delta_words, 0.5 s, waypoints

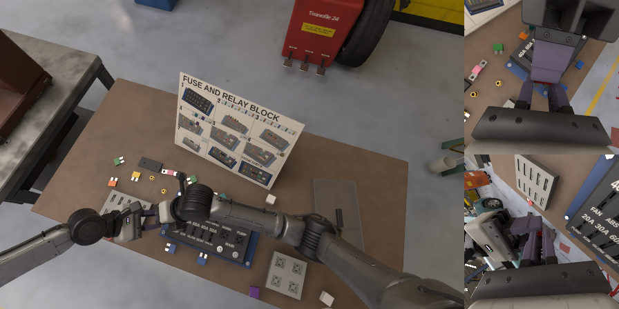R -206 666 61, -70 71 -14, 69 71 14, 8. L -234 684 56, 69 71 14, 19 0 -98, 28. Base. Head -11 69. Camera 1660, 0 93 36, 100 0 0

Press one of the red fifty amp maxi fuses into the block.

R right 0 close 8 L right 0 open 12 B500500500 E500500
